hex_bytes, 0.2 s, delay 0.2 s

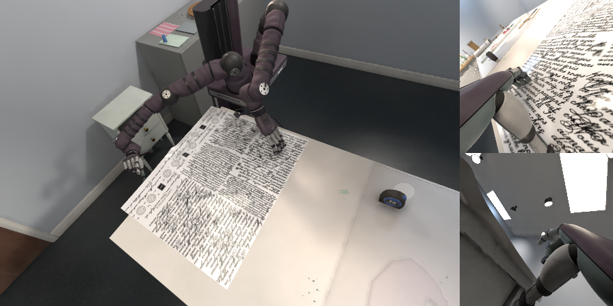R -528 852 500, 40 24 -89, 23 -96 -15, 81, tips 15 -24 137, 15 109 141, 6 34 84, -8 32 72, -23 31 67. L 48 860 650, 1 100 -2, -53 2 85, 114, tips 15 48 120, 21 -133 123, 4 -134 123, -12 -134 119, -31 -134 100. Camera 1754, -11 81 57, 99 13 0

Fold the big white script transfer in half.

8038008048008008005188018618108067CA7FF800800800800800800800800800800800800800800800000800800800800800800800800800800800800800800800
